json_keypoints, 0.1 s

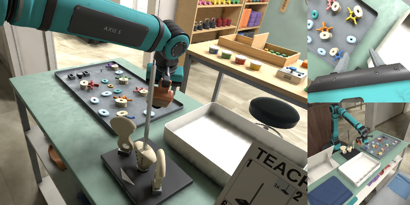R 799 53 890, 21 25 -95, 78 -63 0, 60. Camera 337 -446 1268, 56 65 -52, 79 -60 10
{"arm": {"points": [774.7, 23.5, 1003.3, 768.2, 78.5, 889.5, 830.6, 27.7, 889.8]}}

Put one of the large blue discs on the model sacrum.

{"arm": {"points": [777.0, 70.4, 953.5, 775.5, 131.6, 842.1, 837.3, 75.5, 841.8]}}
